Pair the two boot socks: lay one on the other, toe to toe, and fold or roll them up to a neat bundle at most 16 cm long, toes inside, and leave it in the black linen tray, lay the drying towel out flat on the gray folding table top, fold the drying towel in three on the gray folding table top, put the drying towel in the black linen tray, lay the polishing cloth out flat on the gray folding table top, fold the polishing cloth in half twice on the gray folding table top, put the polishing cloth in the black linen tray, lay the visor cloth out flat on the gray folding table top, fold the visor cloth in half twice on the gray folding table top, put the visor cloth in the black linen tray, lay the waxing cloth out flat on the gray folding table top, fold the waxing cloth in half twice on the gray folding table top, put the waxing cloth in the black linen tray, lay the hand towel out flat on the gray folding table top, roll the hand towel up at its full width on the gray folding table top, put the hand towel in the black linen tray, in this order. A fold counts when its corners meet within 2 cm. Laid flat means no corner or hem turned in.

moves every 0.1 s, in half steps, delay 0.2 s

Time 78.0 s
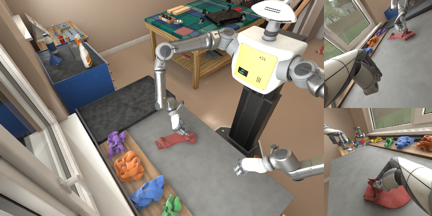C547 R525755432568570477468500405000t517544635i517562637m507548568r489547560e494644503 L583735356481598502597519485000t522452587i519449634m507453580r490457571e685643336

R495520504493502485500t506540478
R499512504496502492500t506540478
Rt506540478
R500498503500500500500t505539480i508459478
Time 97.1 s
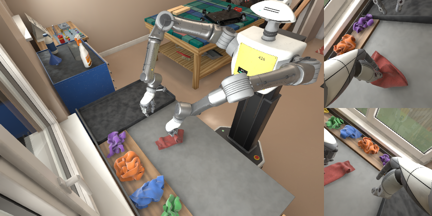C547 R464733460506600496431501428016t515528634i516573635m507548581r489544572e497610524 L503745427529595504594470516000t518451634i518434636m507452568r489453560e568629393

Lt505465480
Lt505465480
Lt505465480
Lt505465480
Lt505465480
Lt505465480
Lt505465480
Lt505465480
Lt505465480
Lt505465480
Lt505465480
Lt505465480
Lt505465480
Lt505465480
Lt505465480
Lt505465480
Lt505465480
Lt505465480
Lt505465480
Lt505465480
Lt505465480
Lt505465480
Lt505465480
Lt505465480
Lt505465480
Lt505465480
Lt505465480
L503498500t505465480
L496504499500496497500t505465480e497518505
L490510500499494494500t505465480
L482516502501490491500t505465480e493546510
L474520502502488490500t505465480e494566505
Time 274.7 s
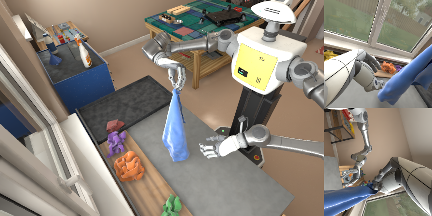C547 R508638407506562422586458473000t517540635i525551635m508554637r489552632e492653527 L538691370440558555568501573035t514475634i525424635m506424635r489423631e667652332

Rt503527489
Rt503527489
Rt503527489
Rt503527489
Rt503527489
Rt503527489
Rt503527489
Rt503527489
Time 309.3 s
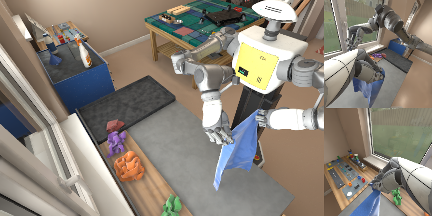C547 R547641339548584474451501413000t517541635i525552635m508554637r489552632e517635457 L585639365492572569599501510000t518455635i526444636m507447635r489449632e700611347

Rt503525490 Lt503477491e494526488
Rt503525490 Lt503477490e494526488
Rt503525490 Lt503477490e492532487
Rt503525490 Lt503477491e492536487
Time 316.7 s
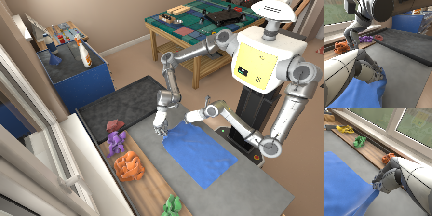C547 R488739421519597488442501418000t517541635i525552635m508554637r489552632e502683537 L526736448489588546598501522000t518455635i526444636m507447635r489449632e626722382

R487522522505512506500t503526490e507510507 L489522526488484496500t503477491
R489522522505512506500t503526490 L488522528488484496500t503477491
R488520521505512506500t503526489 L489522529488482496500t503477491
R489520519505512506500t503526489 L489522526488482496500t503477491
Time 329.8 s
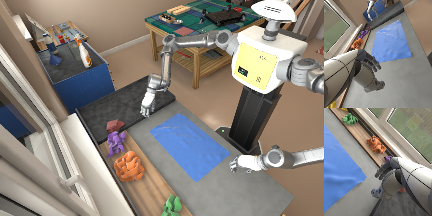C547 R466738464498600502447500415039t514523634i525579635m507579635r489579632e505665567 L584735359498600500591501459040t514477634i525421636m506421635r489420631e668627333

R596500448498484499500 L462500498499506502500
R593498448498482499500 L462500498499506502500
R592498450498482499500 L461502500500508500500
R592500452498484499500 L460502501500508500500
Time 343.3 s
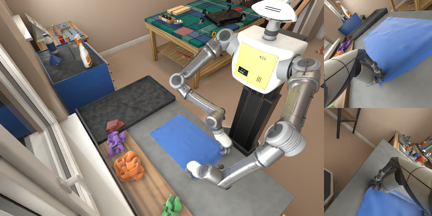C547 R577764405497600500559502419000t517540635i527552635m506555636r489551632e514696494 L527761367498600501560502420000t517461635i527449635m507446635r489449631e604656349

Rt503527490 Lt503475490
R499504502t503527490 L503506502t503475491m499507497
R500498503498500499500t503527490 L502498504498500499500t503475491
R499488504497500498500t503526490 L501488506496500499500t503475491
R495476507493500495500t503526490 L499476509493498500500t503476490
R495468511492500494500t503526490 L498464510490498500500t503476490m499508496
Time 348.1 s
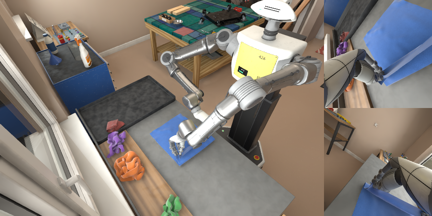C547 R557749431519593470555464424000t517543635i527552635m506554635r489551632e501681539 L507747394504591459563466431000t517458635i526446636m507445636r489449631e573626382

R491534516492500494500t503525490 L491530516487500498500t503476490
R494534513492500494500t503525490 L492530514488500496500t503477490
R497530508493500495500t503525490 L496526509490500498500t503477490
R499522504495500497500t503525490 L499520504493500500500t503476490
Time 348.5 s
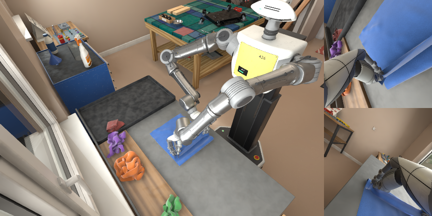C547 R554756435523590464553457427000t517543635i528552635m506554635r489551632e501678541 L504753398506587451562458434000t517458635i525446636m507446636r489449631e568632390

R503512502t503525490 L500510500t503476490
Rt503525490 L503502500497500500500t503476490
Rt503525490 Lt503476490
Rt503525490 Lt503476490
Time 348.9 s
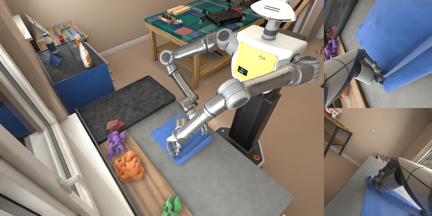C547 R553760435525588461552453428000t517543635i528551635m506554635r489551632e500678539 L503757399507585447562455436000t517458635i525446636m507446636r489449631e566638394

Rt503525490 Lt503476490
Rt503525490 Lt503476490
Rt503525490 Lt503476490
Rt503525490 L502498501t503476490
R502498501t503525490 L500498503t503476490e502516490
R499500504t503525490 L498500506t503476490
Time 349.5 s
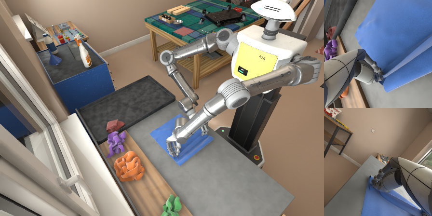C547 R553760435525589461552454428000t517543635i528551635m506554635r489551632e500678539 L503757399507584446562454436000t517458635i525446636m507446636r489449631e566638395

R498500506t503525490 L496500509t503476490
R499500509t503525490 L495498511500502500500t503476490
R498500510t503525490 L495500511t503476490e501522498
R497500508t503525490 L496500509t503476490
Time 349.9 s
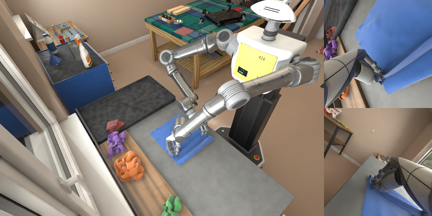C547 R553760436525589461552454428000t517543635i528551635m506554635r489551632e500678539 L502757401507584446562454436000t517458635i525446636m507446636r489449631e566639394

R498500506t503525490 L495498507t503476490
Rt503525490 L499500504t503476490
R502500501t503525490 Lt503476490
Rt503525490 Lt503476490
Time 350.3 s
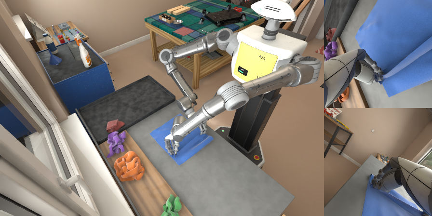C547 R551760438525589461552454428000t517543635i528551635m506554635r489551632e499675539 L500758402507584446562454436000t517458635i525446636m507446636r489449631e566641395

Rt503525490 Lt503476490
Rt503525490 Lt503476490
Rt503525490 Lt503476490
Rt503525490 Lt503476490
R506498499t503525490 L504496498t503476490
Rt503525490 Lt503476490
Rt503525490 Lt503476490
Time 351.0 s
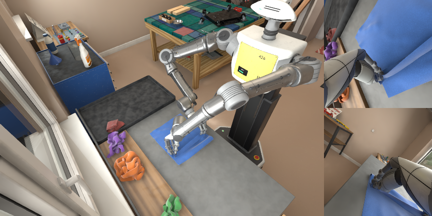C547 R551761438525589461552454428000t517543635i528551635m506554635r489551632e499675539 L500758402507584446562454436000t517458635i525446636m507446636r489449631e566641395

Rt503525490 Lt503476490
Rt503525490 Lt503476490
Rt503524490i494489495 Lt503477491e504514491
R500498503t501514494i496498498m500501498r500507501 L502498501t501487494i499506497m500500498r500493501
R499496504t498494498i499513501m500513500r500517501 L499498504t498506499i501488501m500487500r500483501
R500494507t497480499i500524501m500526501r500526500 L498496506t497519500i501476500m500473502r500471502e502516497
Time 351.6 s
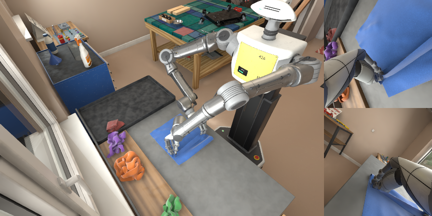C547 R552761438525589461552454428000t517543635i527551635m506554635r489551632e499676540 L501758402507584446562454436000t517458635i525446636m507446636r489449631e566641394

R501496508t496476500i500522500m500522500r500519500 L499496509t496523500m500477500r500481499
R500498507i499518500m500514500r500509499 L500496507t497517500i499483499
R498498506t499493500i499508499r500506499 L501498508t499506500i499494500r500496498e501516498
R497496505t500499500 L498496506i499498500
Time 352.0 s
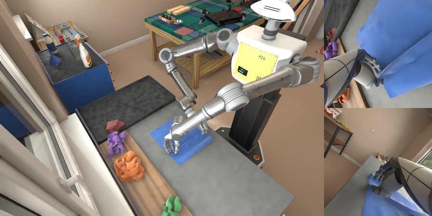C547 R551760439525589461552454428030t515528634i526573636m506576636r489575632e499674540 L500757403507584446562454436032t515473634i526426636m507423637r489424633e566642394

R498496506 L498496506r500497500
R498496506 L499496509e501516498
R498496506 L499496509
hold
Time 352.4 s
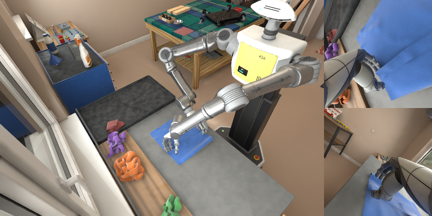C547 R550760441525589461552454428043t514521634i525580635m507580635r489581631e498672541 L499757405507584446562454436043t514479634i525420636m507420635r489420631e566643394

hold
hold
R500498503 L498498506
R497496508 L494496513e502522501
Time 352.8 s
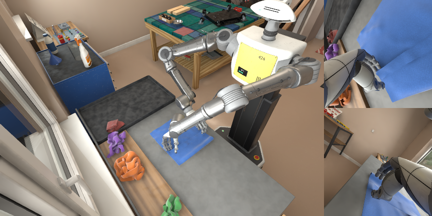C547 R549760442525589461552454428043t514521634i525581635m507580635r489581631e498672541 L498757406507584446562454436042t514479634i525420636m507420635r489419631e566644394

R494496513 L490494518
R491494516 L489494519e501528506
R489492519 L489492522
R489492519 L491492520
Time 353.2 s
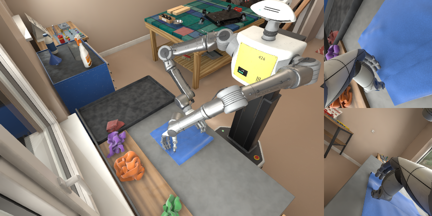C547 R548759443525589461552454428043t514521634i525581635m507580635r489581631e498670542 L496756409507584446562454436042t514479634i525420636m507420635r489419631e566646395

R491490520 L491488516502500501500e498518506
R491488520502502501500 L494486513503498502500
R487484518508506503500 L498482506507498505500e507506483
R485480514513510506500 L503478507511496508500
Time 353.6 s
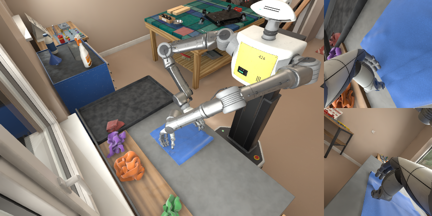C547 R544757448525589461552454428043t514521634i525581635m507580635r489581631e497665543 L493755413507585447562455436042t514479634i525420636m507420635r489419631e566649397

R484474513514512508500 L508472506515496510500
R482470512516514509500 L511468508515496510500
R476464510516514509500 L513464509516496509500
R474464509513512509500 L516464509516496509500
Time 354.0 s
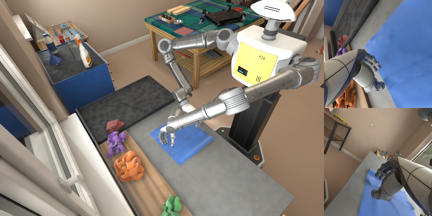C547 R540753451518593467548462421043t514521634i525581635m507580635r489581631e498662551 L493750414503589454566464434042t514479634i525420636m507420635r489419631e567646392

R478468507511510508500 L514468508513496506500
R485476504508508506500 L511476505509498504500
R493486503 L508486503
L504494501502500501500
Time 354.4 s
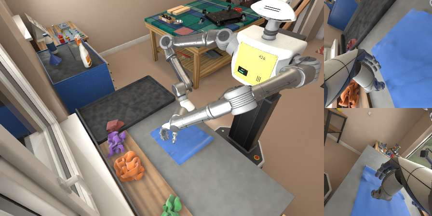C547 R534747453510596475543473414043t514521634i525581635m507580635r489581631e501661560 L496744416499593463570474433042t514479634i525420636m507420635r489419631e570638385

hold
hold
R496500492500498500500t500502500i500499500m500498500r500498500 L522498486506500502500t500497500i500503500m500501501r500502500
R489502485498496499500t501505500i500496500m500495500r500495500 L541498470515502503500t501494500i500506500m500505501r500505500
R481504475495494497500t501509500i500492500m500492500r500491500 L561498452524504505500t502491500i500509500m500508500r500508500
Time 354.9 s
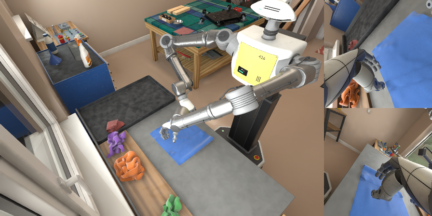C547 R533746454509597476542474413043t514521634i525581635m507580635r489581631e502661561 L496743417498593464570476433042t514479634i525420636m507420635r489419631e571637384

R476508468493492495500t502511500i500490500m500490500r500490500 L574500444528504505500t502489500i500511500m500510500r500510500
R473508469494492498500t502510500i500489500m500489500r500489500 L577502447533504506500t502489500i500511500m500511500r500511500
R474508472494492498500t502510500i500489500m500489500r500489500 L574506454533504506500t502490500i500507500m500511500r500511500
R478510472494492498500t500501500i500499500m500499500r500495500e479452395 L567506464533506506500t501496500i500506500m500506500r500505500
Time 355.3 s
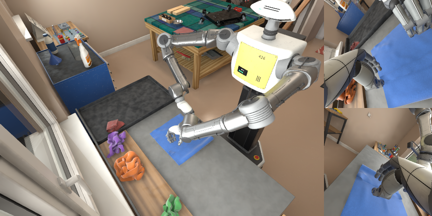C547 R529747449513595473545470416027t515529634i525573635m507573635r489572631e496652549 L507743409494597478569488429025t515470634i525429636m507427636r489427631e584640365

R482510470495490497500t501513496i499493498m500496498r500496500 L559506475533506506500i500502499m500502499r500504500
R487512469495490497500t500499500i500498500m500497500 L550510488531504507500t500494498i499507498m500503499
R490512469495492497500t500501501 L540514502529504508500t500499500i500501500m500502500
R495514462495496497500t499497502i500499501 L536516515521506508500t500497499i500502500m500501500
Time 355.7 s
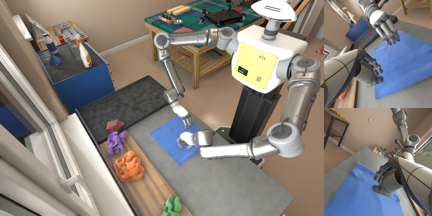C547 R524749442517594469550465421011t516538633i525565635m507565635r489563632e492642530 L520744402489599501566508425008t516462634i525438636m507437636r489437631e608659347

R501516454496498499500t500501500i500499500m500499500 L534520524514506508500t501490497i499505498m499503499
R504518449496498499500t501516495i499491497m500495498 L534524529511506508500t499500500i500501500m500501500
R509518450497498498500t500501500i500499500m500500499 L533528530511506508500i500498500
R509520455497498498500t500503499i500498499m500499499 L528530527511508508500t499505502i501497501
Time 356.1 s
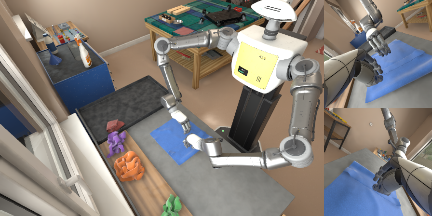C547 R522752434520592467552461424006t517539634i525562635m506561635r489562632e492645518 L528747404484597517562523426000t517457633i524441635m507439635r489438631e621674345

R511520464496498499500t500508497i499495498m500498499 L519530521511506508500m500499500
R507518480497498500500t499497501i500502501m500501501 L511528512508504506500
R504516491t499495502m500505502 L508526513505504503500
R502516494m500508503 L505524513m501495502
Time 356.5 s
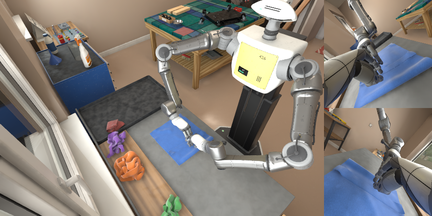C547 R524757424522591465553459426000t518545632i524558634m507556633r489562632e493651510 L533753409479594525558533425002t517460634i525439635m506442634r489438631e629686347

R502516494m500509503 L504522512m501494502
R502514494m500510503 L503518510m501492502
R502510494m499511503 L503514510m501491502
hold
